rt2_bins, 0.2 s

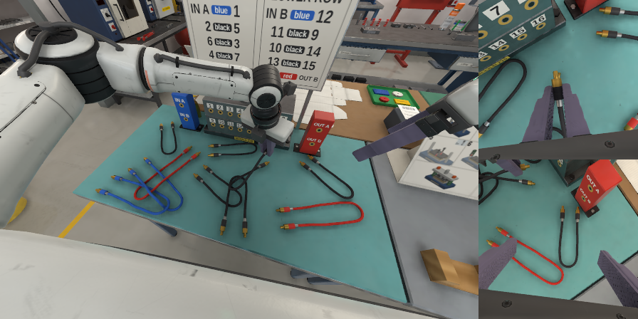R 446 -253 1107, 26 23 -94, 67 -75 0, 128. L 509 -17 961, 26 -13 -96, -46 -89 -1, 15. Base. Head 10 52. Camera 144 13 1363, 61 11 -79, 17 -98 0

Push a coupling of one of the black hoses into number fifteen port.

0 128 128 128 128 128 128 0 135 130 121 128 128 153 255 128 128 128 128 128
